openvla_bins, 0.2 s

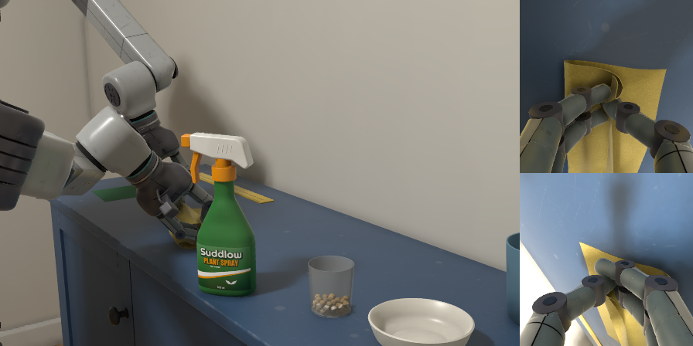R -89 94 1178, 56 62 54, -77 64 6, 0, tips 0 3 143, 12 -2 145, -12 1 147. L -161 51 1362, 34 89 31, 89 -41 20, 0, tips 0 6 145, 12 -4 147, -12 -3 146. Camera 1191, -2 -97 -23

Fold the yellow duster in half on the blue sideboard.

128 128 128 128 128 128 0 128 128 128 128 128 128 128 128 128 128 129 128 128 128 128 0 128 128 128 128 128 128 128 128 128
